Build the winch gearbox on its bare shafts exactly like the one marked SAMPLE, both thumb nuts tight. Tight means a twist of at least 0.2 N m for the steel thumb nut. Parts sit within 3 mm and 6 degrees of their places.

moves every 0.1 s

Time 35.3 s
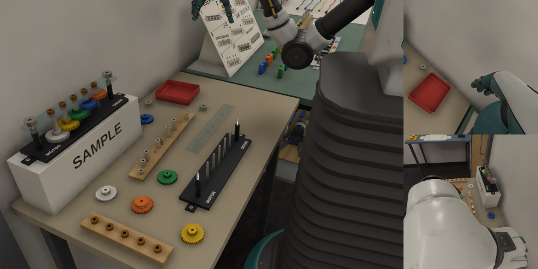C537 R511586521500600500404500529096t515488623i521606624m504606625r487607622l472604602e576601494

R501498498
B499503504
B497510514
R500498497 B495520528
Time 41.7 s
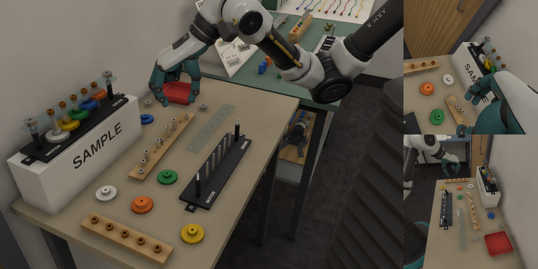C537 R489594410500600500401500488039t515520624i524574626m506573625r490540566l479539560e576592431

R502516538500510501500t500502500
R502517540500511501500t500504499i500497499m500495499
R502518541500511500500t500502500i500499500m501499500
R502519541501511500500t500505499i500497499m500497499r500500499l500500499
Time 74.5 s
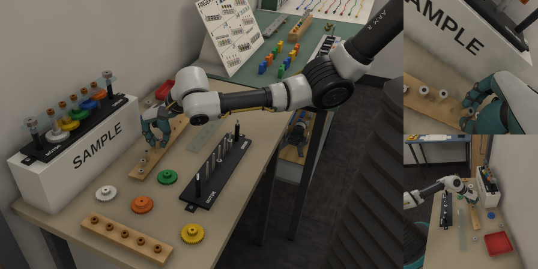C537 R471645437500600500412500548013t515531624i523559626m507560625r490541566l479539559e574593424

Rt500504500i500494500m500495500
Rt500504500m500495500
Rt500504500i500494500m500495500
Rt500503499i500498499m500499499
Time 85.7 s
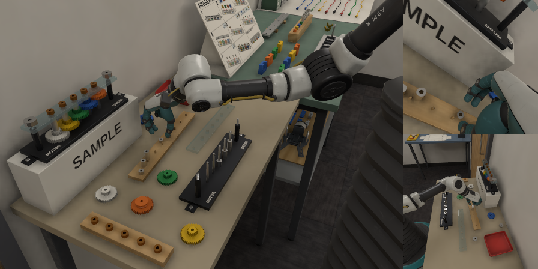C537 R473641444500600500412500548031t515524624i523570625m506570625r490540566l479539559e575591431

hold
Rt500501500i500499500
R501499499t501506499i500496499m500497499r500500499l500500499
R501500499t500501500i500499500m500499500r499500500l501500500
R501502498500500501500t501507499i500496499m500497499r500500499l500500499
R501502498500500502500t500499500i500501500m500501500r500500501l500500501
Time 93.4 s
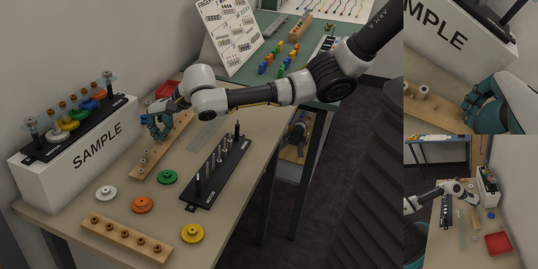C537 R472645444493600499412494548000t515541623i524555625m506552624r490543556l478542551e578593431

hold
hold
Rt500503499i499497499
Rt500501500i500499500
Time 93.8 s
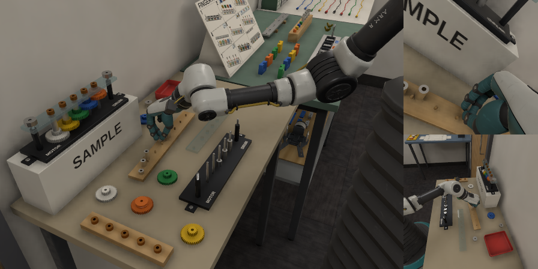C537 R472645444493600500412494548000t515541623i524555625m506552624r490543556l478542551e578593431

Rt500498500i500502500m500502500
Rt500496500i500504500m500504500
Rt500492501i500508500m500509501r500500501l500500501
Rt500488501i500511500m500514501r500498504
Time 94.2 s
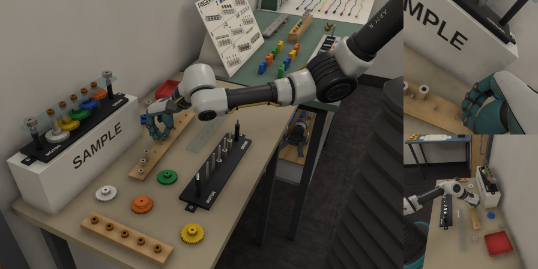C537 R472645444493600499412494548005t515537623i524559625m506556624r490543556l478542551e578593431

Rt500490501r500499503l501498505
Rt500493501m500507501r500498506l500499503
Rm500503501r500500504l501497504
Rt500498500r500500504l501498503
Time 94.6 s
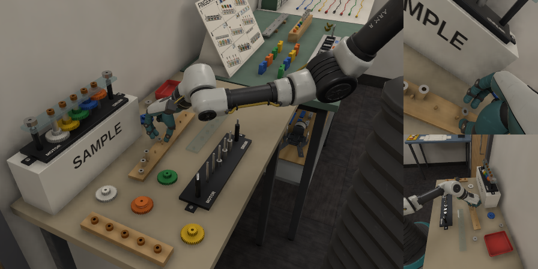C537 R472645444493600499412494548025t515527624i524568625m506567625r490541562l478540555e578593431

Rt500499500r500500502l501499503
Rr500500502
Rr500500502l500500501
Rr500500502l500500501
Rl500500501
Rr500499501
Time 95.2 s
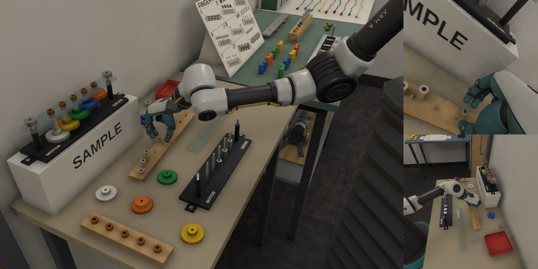C537 R472645444493600499412494548027t515526624i524568625m506567625r490541566l479539559e578593431

R500497500500500499500
R500494500500500497500
R499492501500500495500
R499492501501500495500
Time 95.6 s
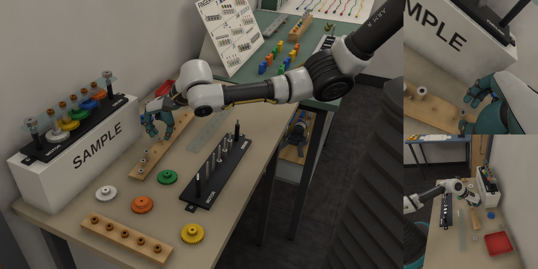C537 R472643445498600499412499548027t515526624i524568625m506568625r490540566l479539559e576592431

R499494500
hold
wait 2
Rt500498501i500503501m500499499
Rt500488502i498514503m499488491
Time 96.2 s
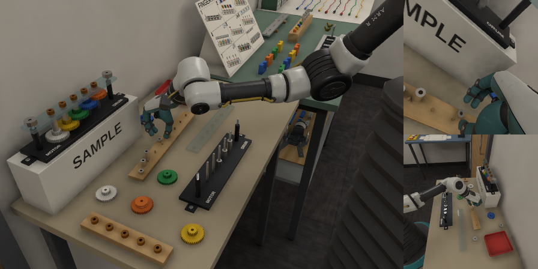C537 R472642445500600500412500548027t515526624i524568625m506567625r490540566l479539559e575591431

Rt500475501i495526501m499481475
Rt500468498i495531498m500478457
Rt500472497i494524496m501488461
Rm501496475
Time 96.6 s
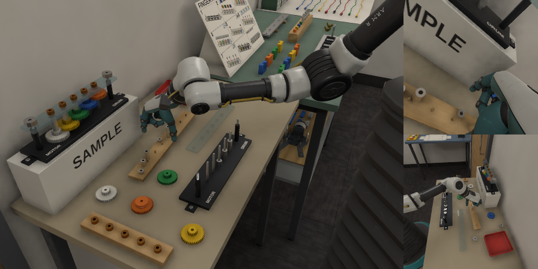C537 R472642445500600500412500548062t515495624i519601625m505544584r490540566l479539559e575591431

Ri496505498m501500490
hold
Rt500504501i499498500
Rt501516501i500487502
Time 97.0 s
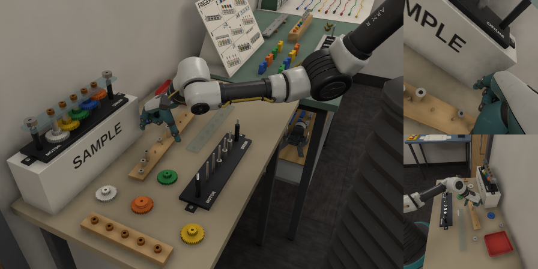C537 R472643445500600500412500548071t515488623i515605624m506544574r490540566l479539559e575591431

R501499499t500516500i500483497
R501500499t500513497i500485495
R501501499t500509491i500487485
Rt501512484i501488486
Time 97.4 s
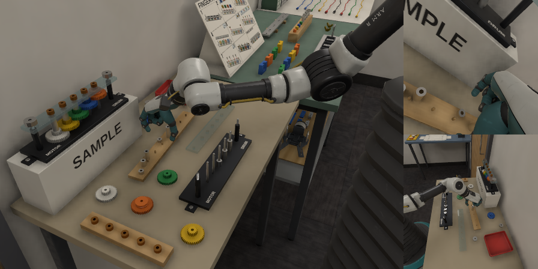C537 R472643445500600500412500548045t515505622i515586621m506544574r490540566l479539559e575591430

R501500499i501489489
Rt501511490i502490495
Rt500511496i501491499
R501499500t501508499i501495500
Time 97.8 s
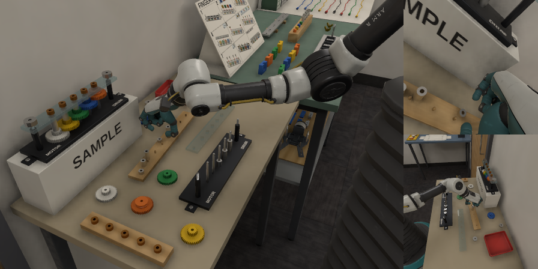C537 R472644445499600500412499548024t517518607i517572608m506544574r490540566l479539559e575591430

Rt500503499i500497500
hold
Rt500499500
Rt500501500
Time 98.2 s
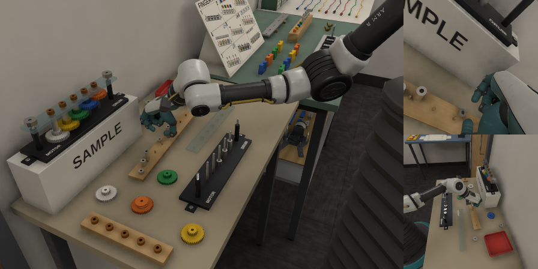C537 R472644445500600500412500548016t517524606i517568608m506543574r490540566l479539559e575591430

Rt500499500i500499500
R500498499500499500500t500504500i500497500
R500499499500497500500t500501500i500499500
R501499499500495500500t500504499i500497499m500500498r500500498l500501499
R501499499500493500500t500503500i500499500m501500500r501500500l500500501
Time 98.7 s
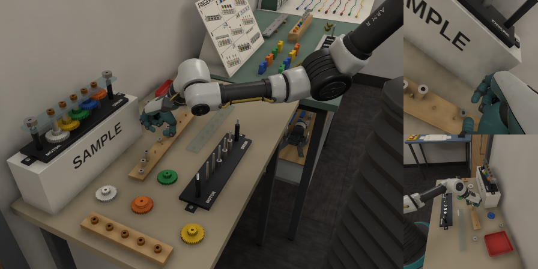C537 R472644445500600500410500543013t517527606i517566607m506543573r490540565l478539559e575591431

R501499499500491500500t500501500i500497500m500500499r500500499l501500500
R500500500500490501500t500499501i500500501m500500501r500500501
R500500500500489501500t501500500i500499500
R500500499500488501500i500501500
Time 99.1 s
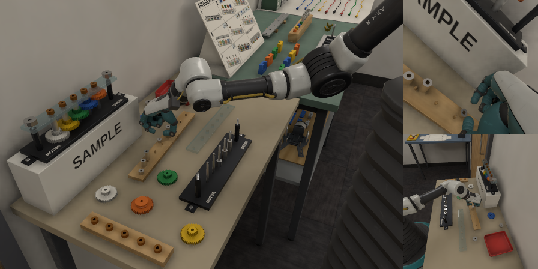C537 R472645445499600500404499529012t517527606i518565608m506543574r490540566l479539559e576591434

R501500499500488501500t500502500
R501500499500488500500
R501500500500487500500t500501500
R500501499500488501500
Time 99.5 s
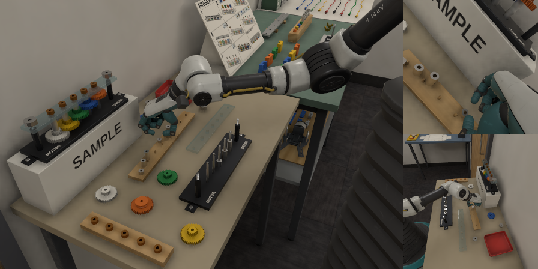C537 R472646445499600500401499511010t517529606i518566608m506543574r490540566l479539559e576590437

R501501499500489501500
R500500499500490501500
R500499500500491500500
R501499499500493500500
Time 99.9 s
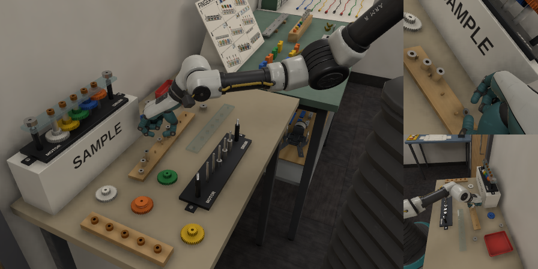C537 R471646445498600500400498498010t518529606i518566608m506543574r490540566l479539559e576588439

R501499499500495500500
R501499500500497500500
hold
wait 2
R501499499
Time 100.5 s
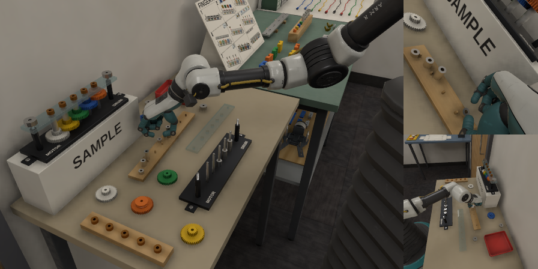C537 R471647445498600500400498494010t518529606i518566608m506543574r490540566l479539559e576588440

R501501499
R501503499
R501503499
R501503499
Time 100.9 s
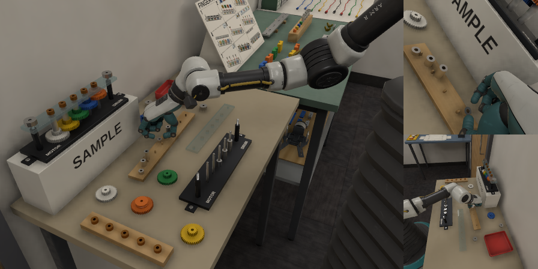C537 R471648445498600500400498494010t518529606i518566608m506543574r490540566l479539559e575588439

R501503499
R501503499
R501502499
R501501499
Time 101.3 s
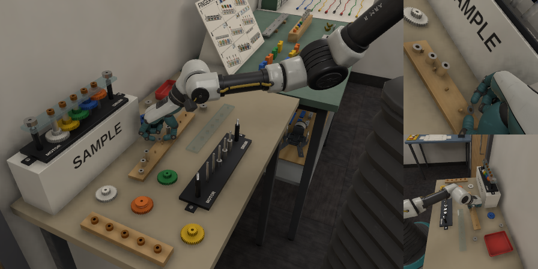C537 R472650445498600500400498494010t518529606i518566608m506543574r490540566l479539559e575588438

R501501499
R501501499
hold
R501500499
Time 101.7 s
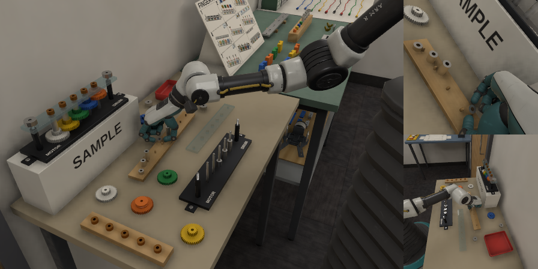C537 R472651445498600500400498494010t518529606i518566608m506543574r490540566l479539559e575588438

R501500498
R501498499
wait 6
R501498499500500502500
hold
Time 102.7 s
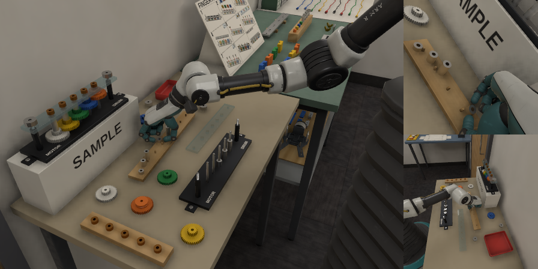C537 R472651445497600500400497494010t517529606i518566608m506543574r490540566l479539559e575589438

R501498499500500502500
hold
hold
Rt500504500i500495500
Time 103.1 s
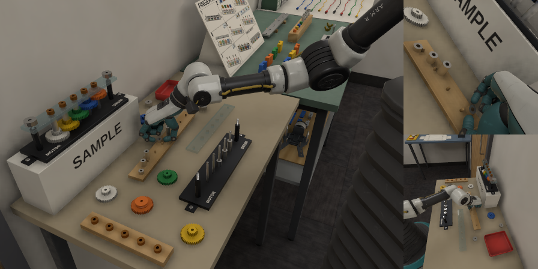C537 R471651444496600499400496494010t518529606i518565608m506543574r490540566l479539559e576589438

hold
Rt500504500i501495500
Ri501495500
Rt500502500i501495500
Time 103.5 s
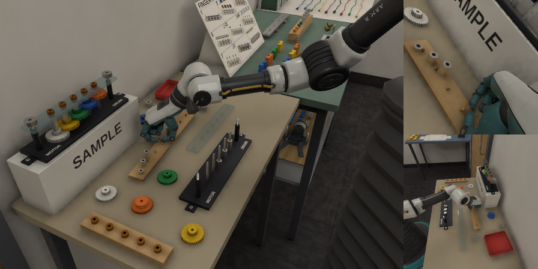C537 R471651444496600499400496494003t518533606i518560608m506543574r490540566l479539559e576589438

Rt500499500i500499500
Rt500500499i500499498m500500499r500500499
Rt500502498i500497497m500500497r500500497l500500498
Ri500497498l500500497
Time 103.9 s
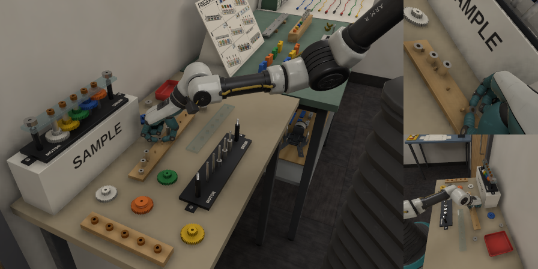C537 R471651444496600499400496494003t518533605i518559607m506543572r490540564l479539558e576589438

Rt500503499i500496499m500500497r500500497
Rm500500497r500500497l501500497
Ri501496499m500500497r500500497
Rt501503499m500500497r500500497l500501498
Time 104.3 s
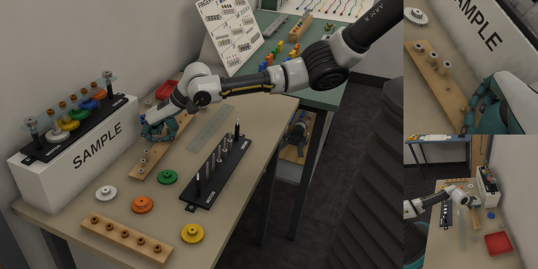C537 R471651444496600499400496494002t518534606i518558608m506543569r490540561l480539555e576589438

Rm500500497r500501497l500501498
R501499500
R500501500500500499500t500503499m500501498l500501499
R500502500501500498500
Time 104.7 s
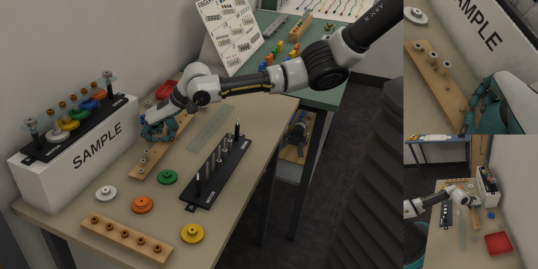C537 R471651445496600499400496494002t518534606i519558608m506544566r490541559l479540553e575589438

R501504499501500498500m500501498r500501499l500501499
R501504499500500498500
hold
hold
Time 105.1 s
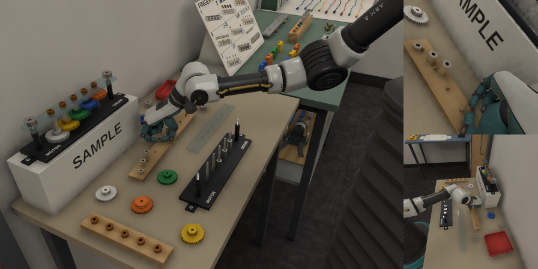C537 R471651445498600500400498494002t518534606i519558607m506545564r490541558l479541552e574588437

R502503499
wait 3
R502504499
hold
hold
R501503499
R501502499
R501500499
R501499499
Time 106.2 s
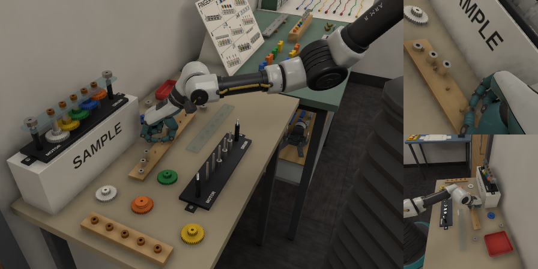C537 R471651445498600500400498494002t518534606i519558607m506545564r490541558l479541552e574588438

R501497499
R501496499
hold
hold
hold
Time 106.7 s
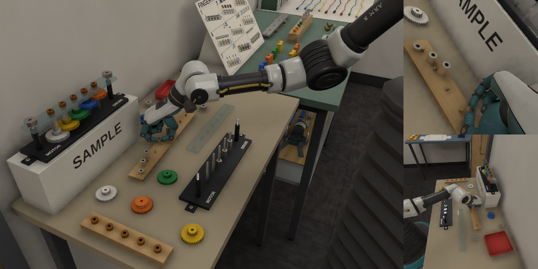C537 R471651445498600500400498494002t518534606i519558608m506545564r490541558l479541552e574588438

R501496499
R501494499
R501490500
R501486499
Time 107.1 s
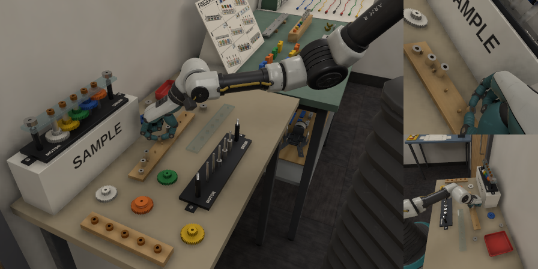C537 R471648445498600500400498494002t518534606i519558608m506545564r490541558l479541552e575588439

R501481499
R501478499
R501475499
R502474498
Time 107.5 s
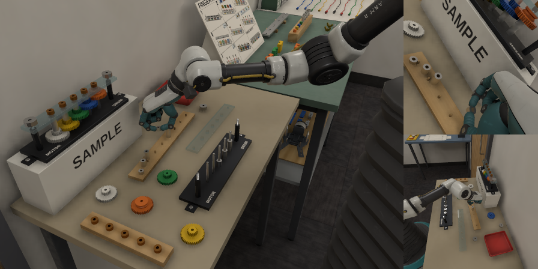C537 R472640444498600500400498494002t518534606i519558608m506545564r490541558l479541552e576587442

R506473495
R511475490
R518483484
R523489479
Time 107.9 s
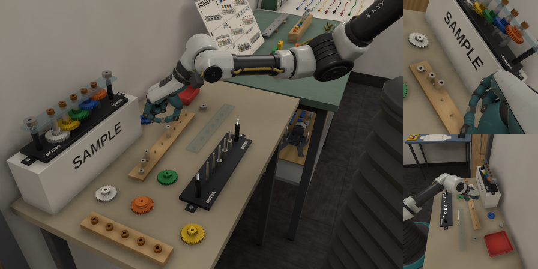C537 R477632440498600500400498494002t518534606i519558608m506545564r490541558l479541552e581587446

R526496477
R527498477
R527499476
R526498476
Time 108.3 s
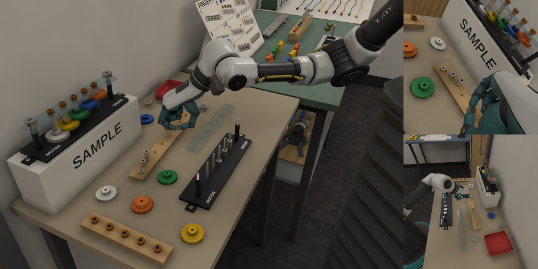C537 R488631430498600500400498494002t518534606i519558608m506545564r490541558l479541552e590590446

R526498476
R526499476500500500500
R525499477
R523499479
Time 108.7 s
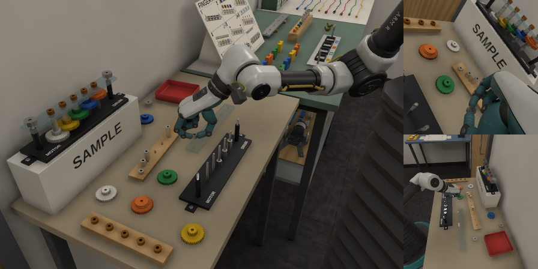C537 R498631421498600500400498494002t518534606i519558608m506545564r490541558l479541552e600595441

R522499481
R520499482
R517500483
R515501485
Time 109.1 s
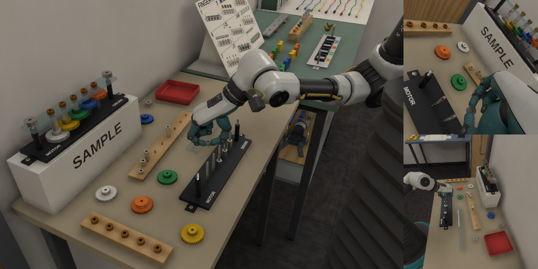C537 R505631415498600500400498494002t518534606i519558608m506545564r490541558l479541552e607598434

R512503489
R508506492
R504507495
R501505498
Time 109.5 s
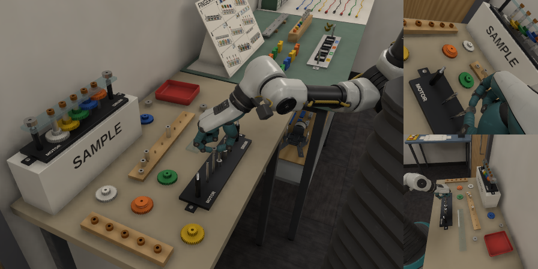C537 R509634411498600500400498494002t518534606i519558608m506545564r490541558l479541552e611600429

hold
hold
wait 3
R499499499
hold
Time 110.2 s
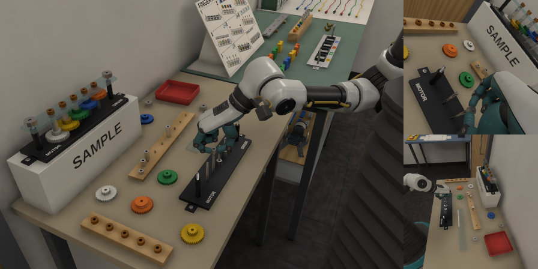C537 R509634411498600500400498494002t518534606i519558608m506545564r490541558l479541552e611600429

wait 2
R500499499
R500500498
R500501498
R500502498
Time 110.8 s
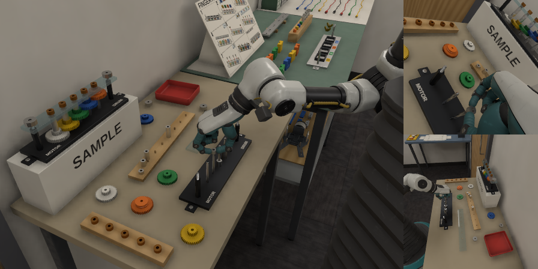C537 R509635411498600500400498494002t518534606i519558608m506545564r490541558l479541552e611600429

R500502499
R500502499
R500503499
R500503499
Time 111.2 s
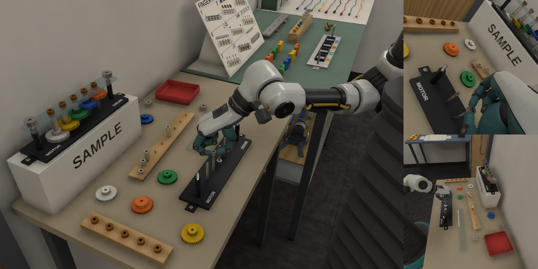C537 R509636411498600500400498494002t518534606i519558608m506545564r490541558l479541552e611600428

R500502499
R500501499
R500502499
R500503499
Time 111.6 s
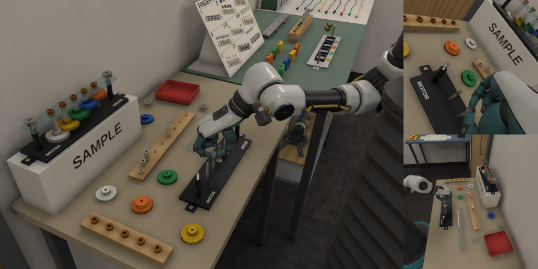C537 R509637411498600500400498494002t518534606i519558608m506545564r490541558l479541552e611600428

R500503499
R500502499
R499502499
R499502499
